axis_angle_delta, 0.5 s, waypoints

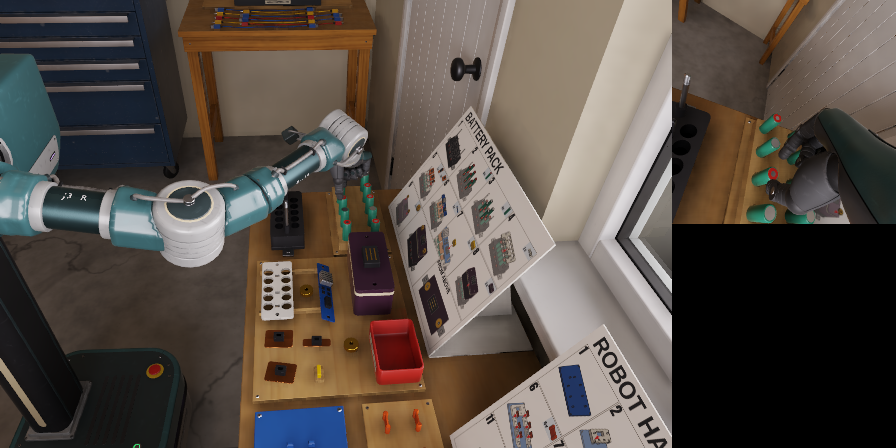R 643 142 89, 0 0 -100, 27 96 0, 15, tips 15 26 125, 15 68 125, 6 43 74, -10 40 66, -21 39 60. Camera 563 -749 758, 6 75 -65, 100 -6 2

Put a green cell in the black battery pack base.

position: 0.2 -0.2 -1.1; rotation: -0.01 0.00 -1.00 15.9; thumb: 0.0 0.0 0.0; index: 0.0 0.0 0.0; middle: 0.0 0.0 0.1; ring: 0.0 0.0 0.1; little: 0.0 0.1 -0.1
